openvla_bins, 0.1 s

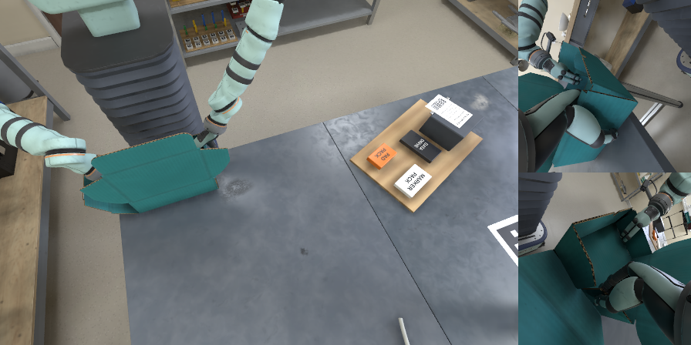R -357 54 757, -6 72 69, 93 -21 31, 0, tips 12 32 104, 18 42 105, 5 42 103. L -161 -36 827, 13 73 68, 92 -35 19, 17, tips 13 -24 103, 17 -49 104, 3 -58 104. Base. Camera 1483, -2 -47 -88

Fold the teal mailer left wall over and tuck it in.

128 128 128 128 128 128 0 128 128 128 128 128 128 128 128 128 129 127 127 128 128 128 6 128 128 128 128 129 129 128 128 128 128 128 128
